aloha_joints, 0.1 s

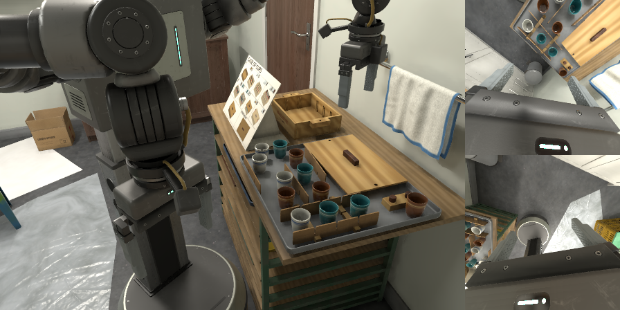R joints 112 34 -107 97 -84 18 151, 543 -275 358, 0 0 -100, 0 -100 0, 110. L joints 120 30 -110 95 -84 25 152, 545 255 411, 0 0 -100, 0 100 0, 110. Torso joints 814. Base. Camera 863 -449 718, -62 58 -53, 71 70 -7
[2.088, 0.524, -1.915, 1.655, -1.464, 0.435, 2.648, 1.00, 1.957, 0.596, -1.865, 1.693, -1.462, 0.307, 2.637, 1.00, 0.814, 0.000, 0.000, 0.000]

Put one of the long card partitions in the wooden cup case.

[2.098, 0.523, -1.954, 1.671, -1.423, 0.439, 2.620, 0.95, 1.957, 0.596, -1.865, 1.693, -1.462, 0.307, 2.638, 1.00, 0.814, 0.000, 0.000, 0.000]
